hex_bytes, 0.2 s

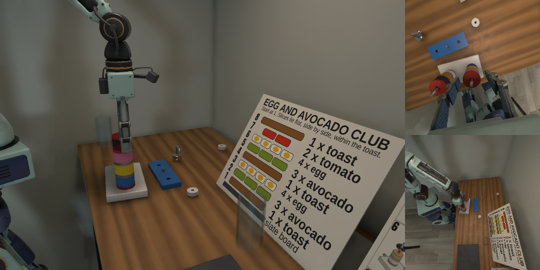R -204 288 759, 0 100 0, 30 0 -95, 71. Base. Camera 452, 0 34 94, 100 -1 0

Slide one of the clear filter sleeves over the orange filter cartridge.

96E90F7B4800800800657800800800
